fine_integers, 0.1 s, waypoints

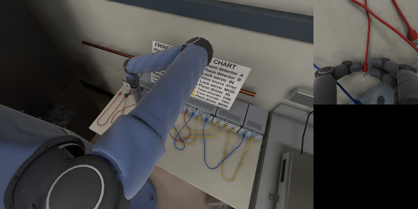R 628 121 3, 0 0 -100, 65 76 0, 16, tips 0 -20 159, 15 19 161, -15 19 160. Base. Camera 135 -369 1001, 45 31 -84, 47 -88 -7
62847,12119,298,10885,29469,7,1590,0,-1968,15894,1517,1872,16061,-1517,1873,16009,0,0,0

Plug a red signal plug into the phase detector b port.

62880,12086,382,10688,29515,-1,1575,0,-2056,15889,1517,1959,16019,-1517,1862,16016,1,2,-1
